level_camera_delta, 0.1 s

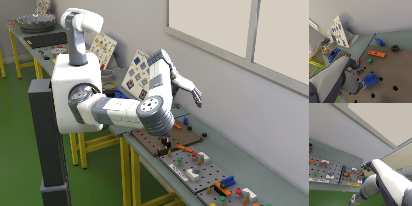R 115 672 1345, 0 100 0, 99 0 16, 96, tips 15 -12 123, 21 106 124, 4 106 125, -13 107 122, -28 104 102. L 35 1052 1844, 0 100 5, 1 5 -100, 21, tips 15 -30 123, 24 -66 125, 6 -66 125, -10 -40 65, -21 -39 59. Base. Camera 1126, 0 44 90, 100 1 0

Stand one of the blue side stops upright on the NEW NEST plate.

R500500500 L500500500500500500505t500503501i500498501m500498501r500500500l500500501 B500500500
